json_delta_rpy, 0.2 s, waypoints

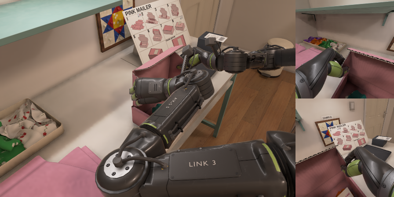R 512 -100 163, 67 36 -64, 60 -78 19, 3, tips 17 40 122, 15 60 126, 4 56 124, -12 53 120, -28 55 109. L 513 119 165, 60 -32 -73, -65 -73 -22, 4, tips 19 -40 123, 20 -64 128, 4 -54 125, -12 -50 120, -27 -51 109. Base. Camera 135 528 596, 50 -58 -64, -76 -65 0

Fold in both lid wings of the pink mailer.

{"right": {"position": {"x": -4.8, "y": 9.9, "z": -2.7}, "rotation": {"roll": 0.9, "pitch": 3.9, "yaw": 7.0}, "grip": 0.04, "thumb": {"thumb_x": -1.0, "thumb_y": -2.0, "thumb_z": 0.0}, "index": {"index_x": 0.0, "index_y": -1.0, "index_z": -1.0}, "middle": {"middle_x": 0.0, "middle_y": 2.0, "middle_z": 0.0}, "ring": {"ring_x": 0.0, "ring_y": 3.0, "ring_z": 0.0}, "little": {"little_x": 0.0, "little_y": 3.0, "little_z": 0.0}}, "left": {"position": {"x": -5.3, "y": -10.3, "z": -1.8}, "rotation": {"roll": -1.0, "pitch": 4.0, "yaw": -6.0}, "grip": 0.05, "thumb": {"thumb_x": -1.0, "thumb_y": 2.0, "thumb_z": 0.0}, "index": {"index_x": 0.0, "index_y": 2.0, "index_z": -1.0}, "middle": {"middle_x": 0.0, "middle_y": -3.0, "middle_z": 0.0}, "ring": {"ring_x": 0.0, "ring_y": -3.0, "ring_z": 0.0}, "little": {"little_x": 0.0, "little_y": -3.0, "little_z": 0.0}}, "base": {"forward": 0.1, "left": 0.0, "turn_left": 0.0}}
